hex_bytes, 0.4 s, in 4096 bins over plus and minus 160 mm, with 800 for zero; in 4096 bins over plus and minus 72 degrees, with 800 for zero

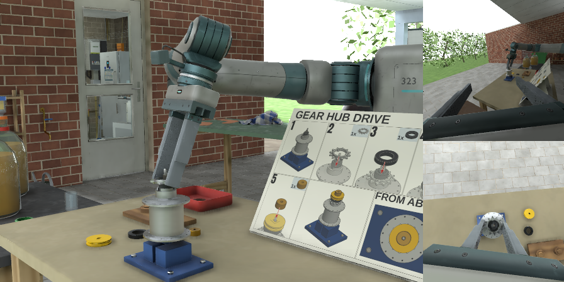R -82 171 858, -30 94 -16, -46 0 89, 51. L 550 31 535, -97 10 20, 20 -4 98, 128. Base. Camera 333, 0 12 99, 100 1 0

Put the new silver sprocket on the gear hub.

7D77FF875800800800AE4800800800800800800000800800800
